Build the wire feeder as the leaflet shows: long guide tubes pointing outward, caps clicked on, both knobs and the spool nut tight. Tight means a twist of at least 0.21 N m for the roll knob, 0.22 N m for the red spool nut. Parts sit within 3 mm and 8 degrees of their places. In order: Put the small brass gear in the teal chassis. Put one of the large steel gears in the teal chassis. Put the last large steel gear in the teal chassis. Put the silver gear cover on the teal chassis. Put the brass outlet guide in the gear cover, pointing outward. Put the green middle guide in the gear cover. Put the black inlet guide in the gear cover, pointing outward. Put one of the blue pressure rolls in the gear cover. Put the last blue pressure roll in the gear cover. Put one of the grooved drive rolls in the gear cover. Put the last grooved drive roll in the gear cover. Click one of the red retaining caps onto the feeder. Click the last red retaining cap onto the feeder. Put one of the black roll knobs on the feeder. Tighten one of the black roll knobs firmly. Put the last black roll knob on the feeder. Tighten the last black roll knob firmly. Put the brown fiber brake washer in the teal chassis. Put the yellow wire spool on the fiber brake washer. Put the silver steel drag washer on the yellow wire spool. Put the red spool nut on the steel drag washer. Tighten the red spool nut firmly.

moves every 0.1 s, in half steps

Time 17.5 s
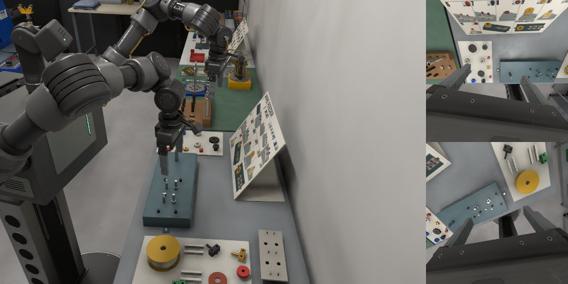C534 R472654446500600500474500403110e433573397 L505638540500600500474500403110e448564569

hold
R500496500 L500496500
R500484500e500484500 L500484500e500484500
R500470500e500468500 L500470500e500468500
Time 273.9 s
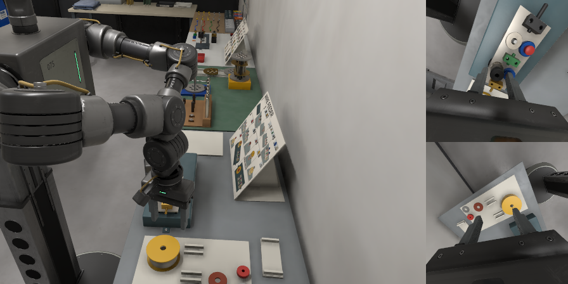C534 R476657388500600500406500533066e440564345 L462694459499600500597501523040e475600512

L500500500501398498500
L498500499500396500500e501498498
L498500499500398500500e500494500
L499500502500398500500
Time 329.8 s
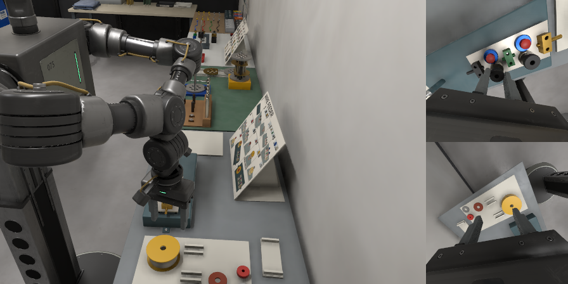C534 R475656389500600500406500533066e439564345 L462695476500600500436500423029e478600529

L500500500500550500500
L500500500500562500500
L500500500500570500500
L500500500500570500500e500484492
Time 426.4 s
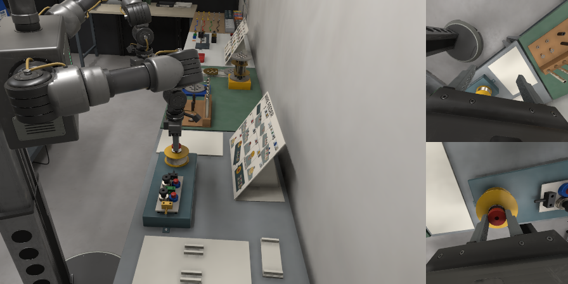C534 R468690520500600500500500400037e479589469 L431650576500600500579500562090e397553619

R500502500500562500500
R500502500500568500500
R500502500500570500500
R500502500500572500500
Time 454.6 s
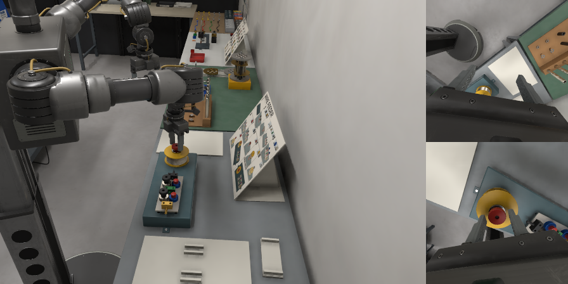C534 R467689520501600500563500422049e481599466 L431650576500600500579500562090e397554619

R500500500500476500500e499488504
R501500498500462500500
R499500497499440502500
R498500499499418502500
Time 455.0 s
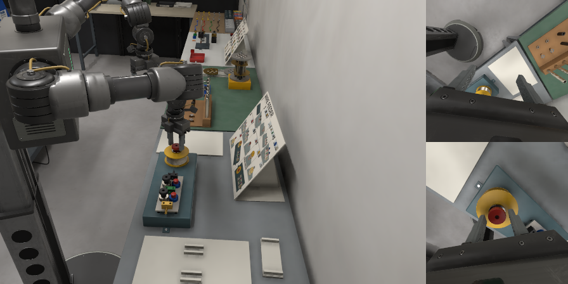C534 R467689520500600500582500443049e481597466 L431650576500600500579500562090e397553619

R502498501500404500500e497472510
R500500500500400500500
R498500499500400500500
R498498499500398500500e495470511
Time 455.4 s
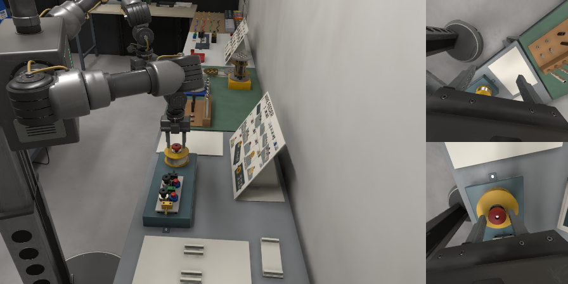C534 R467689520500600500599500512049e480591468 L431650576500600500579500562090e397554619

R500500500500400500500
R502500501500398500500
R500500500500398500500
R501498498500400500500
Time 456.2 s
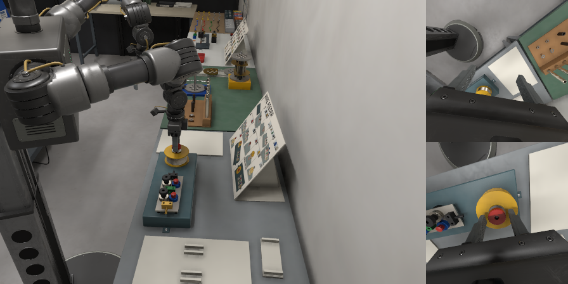C534 R467690520500600500494500600049e477584471 L431651576500600500579500562090e397554619

R500498500500400500500
R500500500500400500500e500500500
R500500500500398500500e501502498
R500500500500400500500e504504495
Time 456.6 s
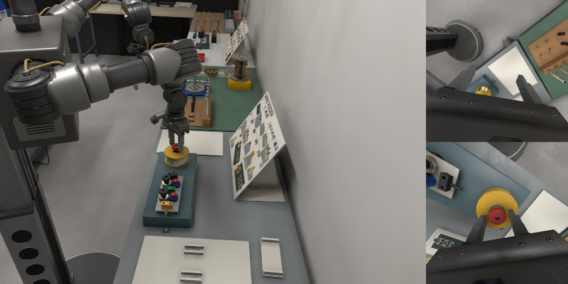C534 R468690520500600500428500569049e478584471 L431651576500600500579500562090e397554619

R500498500500398500500
R498500499500398500500e500498500
R498500499500398500500e503504497
R500500500500398500500e503504497
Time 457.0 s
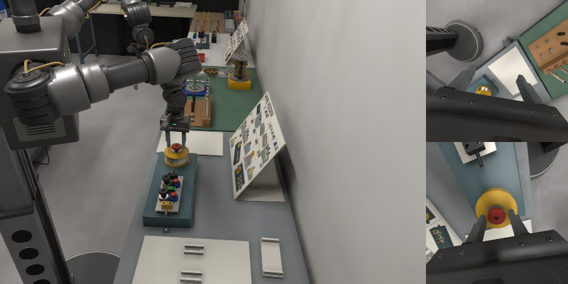C534 R467689520500600500400500501049e478583471 L431650576500600500579500562090e397554619

R502500501500398500500e503504497
R500500500500396500500
R498500499500398500500e500498500
R498498499500398500500e500500500
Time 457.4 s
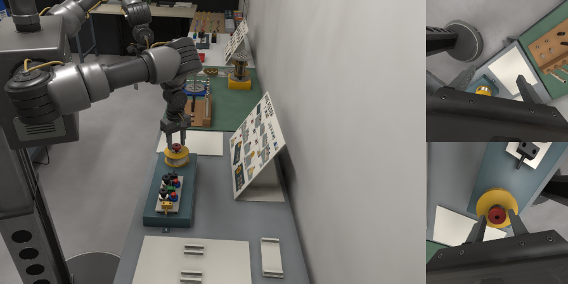C534 R468689520500600500427501432049e477583471 L432650576500600500579500562090e397553619

R501500498500400500500e501506498
R500500500500398500500
R500500500498410499500
R500498500498430499500
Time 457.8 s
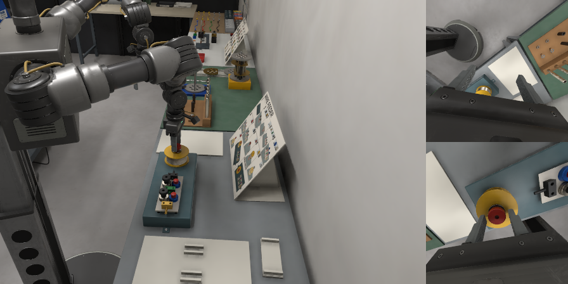C534 R468689520500600500490500401049e477582472 L432650576500600500579500562090e397554619

R500498500500454500500
hold
R501500498500496500500
hold
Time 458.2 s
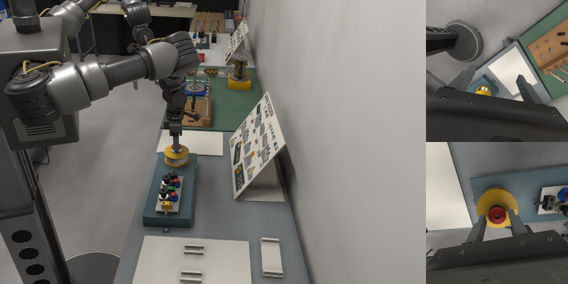C534 R468689520501600500510500401049e476580473 L431650576500600500579500562090e397554619

R500500500
hold
hold
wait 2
R501502498
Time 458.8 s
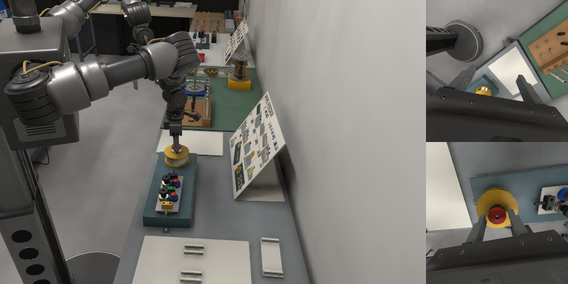C534 R468689520501600500510500401049e476580473 L431650576500600500579500562090e397554619

hold
hold
hold
R500500500500500500496
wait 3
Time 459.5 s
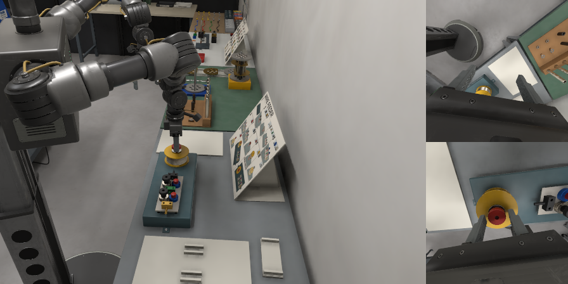C534 R468690520501600500510500401049e476580473 L431650576500600500579500562090e397554619

hold
R500500500500500500496
hold
R500498500500500500496
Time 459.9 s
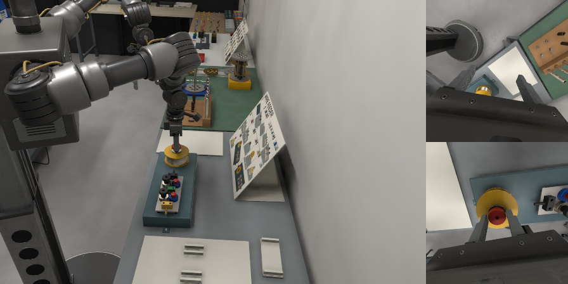C534 R468690520500600500510500401041e476580473 L431650576500600500579500562090e397554619

hold
R500498500500500500496
hold
hold
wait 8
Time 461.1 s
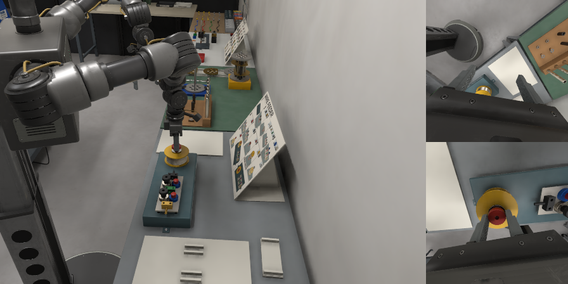C534 R468690520500600500510500401037e476580473 L431650576500600500579500562090e397554619

R500498500500514500500
R500498500500530500500
R500498500500550500500
R500498500500564500500
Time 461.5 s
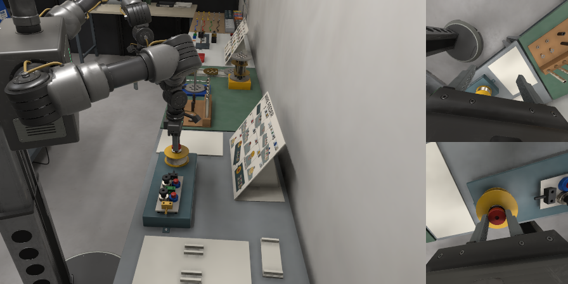C534 R468690520500600500489500401037e477582472 L432650576500600500579500562090e397554619

R500498500500568500500
R500498500502568501500
R500498500502570501500
R500498500500572500500
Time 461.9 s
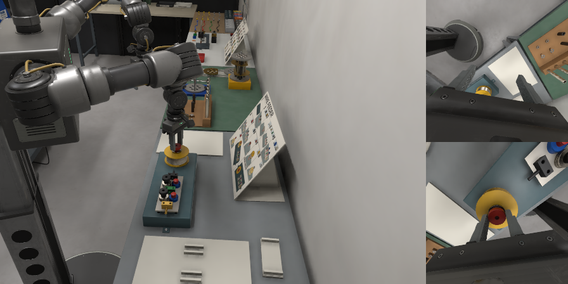C534 R468690520500600500442500419037e478586470 L431650576500600500579500562090e397554619

R500498500500570500500
R500498500500570500500
R500498500500568500500
R500498500500570500500
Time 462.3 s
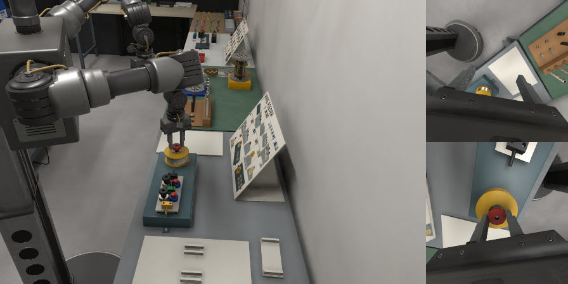C534 R468690520500600500412500453037e480590468 L431650576500600500579500562090e397554619

R500498500501570498500
R500498500501570498500
R500498500500570500500
R500498500500570500500
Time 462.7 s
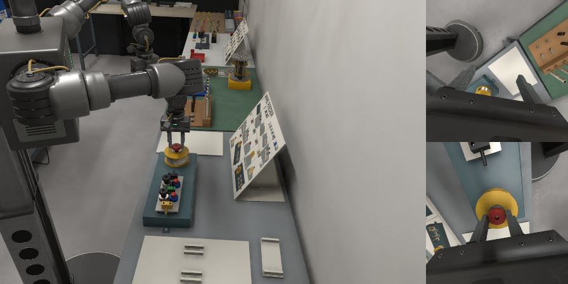C534 R468690520500600500400500510037e480595467 L431650576500600500579500562090e397554619

R500498500500568500500
R500498500500570500500e500504500
R500498500501570498500e499494502
R500498500501568498500
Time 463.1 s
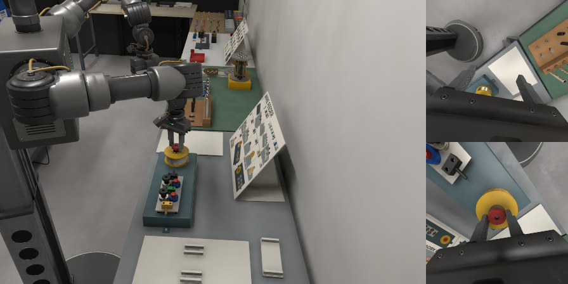C534 R468690520500600500415500553037e481596467 L431650576500600500579500562090e397554619

R500498500500570500500e501500498
R500500500500570500500e499494504
R500500500500570500500
R500500500501570498500e499500497
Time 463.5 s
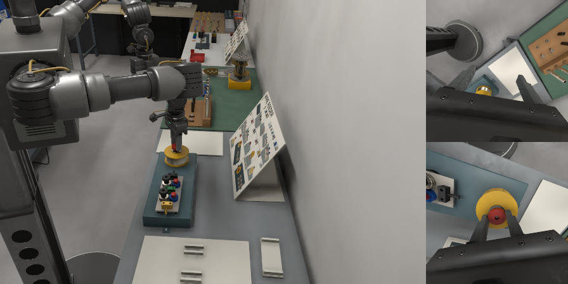C534 R467690520500600500458500591037e481597466 L431651576500600500579500562090e397554619

R500498500500568500500e499494502
R500500500500570500500
R500498500500570500500e501500498
R500498500500570500500e499492502
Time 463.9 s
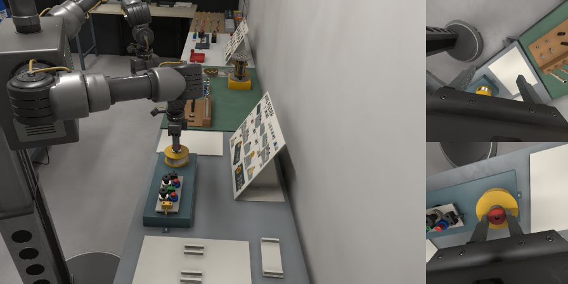C534 R467690520500600500508500600037e481597466 L431650576500600500579500562090e397553619

R500500500500570500500
R500500500501570498500e500500500
R500500500501570498500e499494502
R500500500500570500500
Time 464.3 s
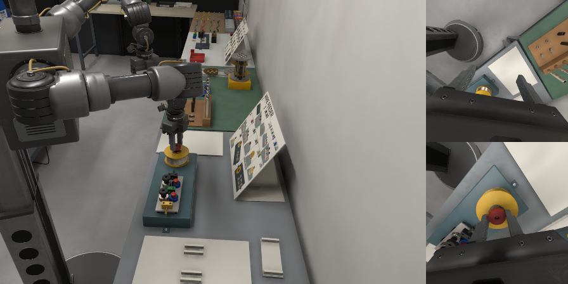C534 R467690520500600500557500582037e481596467 L431650576500600500579500562090e397554619

R500500500500570500500e500500500
R500500500502570501500e501494498
R500500500502572501500
R500500500500570500500
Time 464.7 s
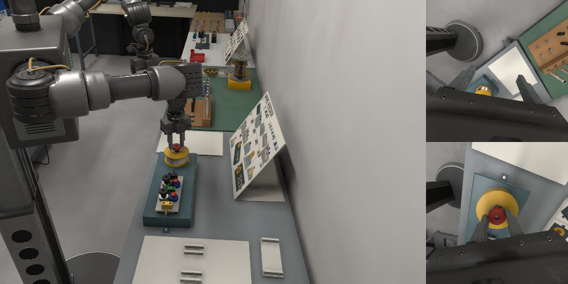C534 R467690520500600500590500543037e481596466 L432650576500600500579500562090e398553619

R500500500500570500500e499498502
R500500500500570500500
R500500500500568500500e500502500
R500500500500570500500e500494500
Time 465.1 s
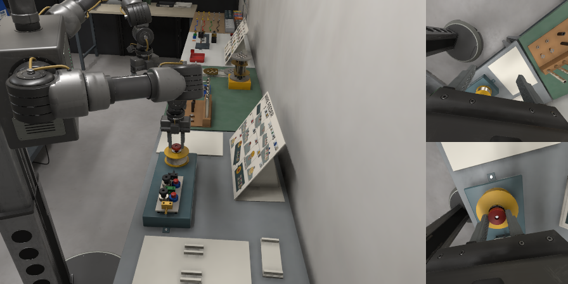C534 R467690520500600500600500492037e481597466 L431650576500600500579500562090e398553619

R500500500500570500500
R500500500500570500500
R500500500500570500500e501512496
R501500498500566500500
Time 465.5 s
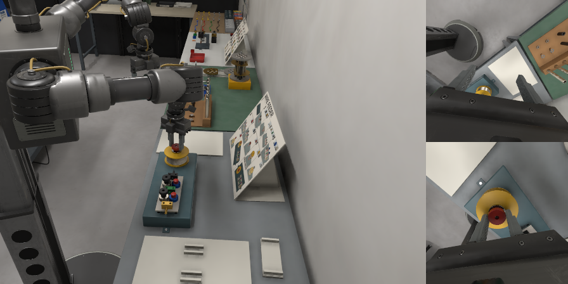C534 R467690520500600500583500444037e481598466 L432650576500600500579500562090e397553619

R501500498500556500500
R501500498500540500500e500500500
R500500500500522500500
hold
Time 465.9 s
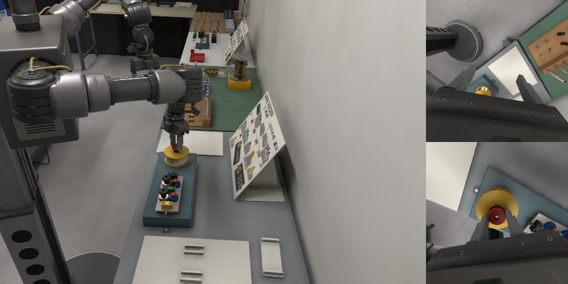C534 R468690520500600500562500421037e481599466 L431650576500600500579500562090e397553619

hold
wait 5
R498502499
hold
hold
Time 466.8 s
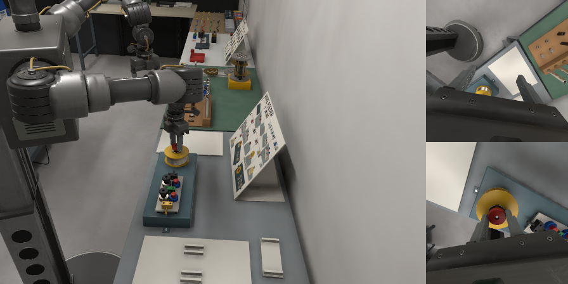C534 R468690520500600500561500421037e481599466 L432650576500600500579500562090e398553619

R498502499500500500514
R498502499500500500512
hold
hold
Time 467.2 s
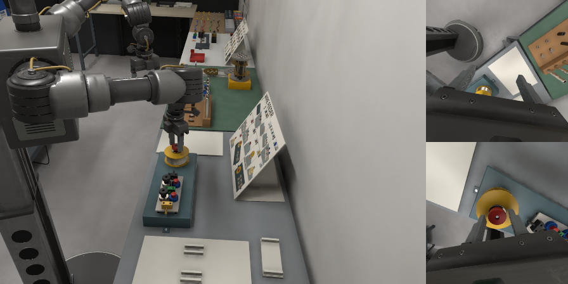C534 R467690520500600500561500421049e481599466 L431650576500600500579500562090e398553619

R501500498500496500500
R501504498500488500500
R500504500500476500500
R500502500500462500500
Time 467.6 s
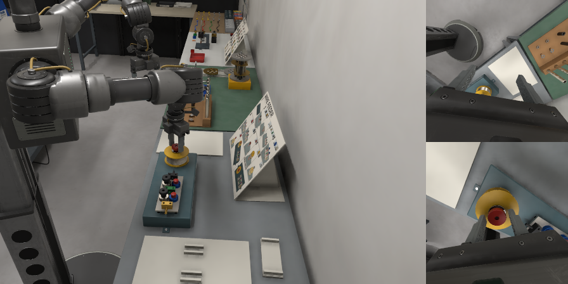C534 R467691520500600500571500430049e481599466 L431650576500600500579500562090e398553619

R500500500500442500500
R500498500500418500500e498474508
R500498500500404500500
R500500500500398500500
